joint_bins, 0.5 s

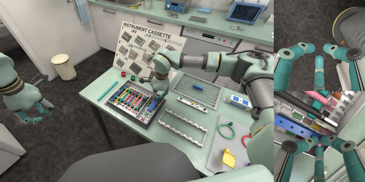R joints 82 41 -95 100 -128 98 -104, 500 -210 31, 0 -1 -100, 70 -71 0, 7, tips 0 -11 146, 9 6 146, -11 6 147. L joints 101 60 -99 120 -119 105 -66, 418 291 144, 0 -1 -100, -4 -100 1, 20, tips 0 18 146, 16 -9 147, -15 -9 147. Torso joints 418. Base. Head -11 49. Camera 102 -14 567, 65 -13 -75, -20 -98 0

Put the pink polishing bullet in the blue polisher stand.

128 128 128 128 128 128 128 0 128 128 128 129 129 129 126 128 129 128 128 128 128 128 128 128 37 128 128 128 128 128 128 128 128 128 128 128 128 128 128 128
